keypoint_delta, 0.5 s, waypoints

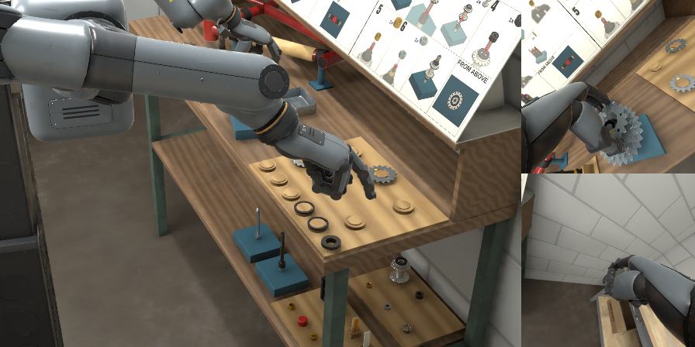R 98 731 1027, 9 100 -1, 99 -9 -12, 0, tips 35 77 95, 30 110 121, 6 40 65, -13 38 60. L -9 932 1828, -1 100 5, -94 1 -35, 69, tips 17 -2 124, 27 -88 125, 6 -88 125, -13 -43 58. Base. Camera 1094, 0 56 83, 100 0 0

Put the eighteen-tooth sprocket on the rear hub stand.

R500500500t500500500i500499500m500500500r500500500 L492509511514500507488500492t500493501i500503500m500503500r500500500 B500500500
